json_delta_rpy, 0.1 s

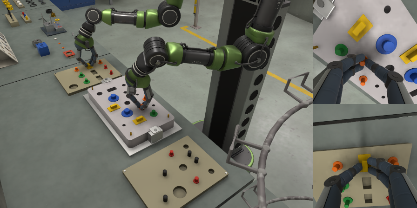R 512 -431 21, 0 0 -100, -100 -2 0, 9, tips 0 -13 146, 12 13 147, -12 13 147. L 485 36 61, -3 4 -100, 65 -76 -5, 0, tips 0 8 145, 12 -8 146, -12 -9 146. Base. Camera 849 680 668, -43 -64 -64, -83 56 0

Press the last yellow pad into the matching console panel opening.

{"right": {"grip": 0.00, "thumb": {"thumb_x": 0.0, "thumb_y": -1.1, "thumb_z": -1.0}}, "left": {"position": {"x": -0.1, "y": 0.2, "z": -2.6}}}
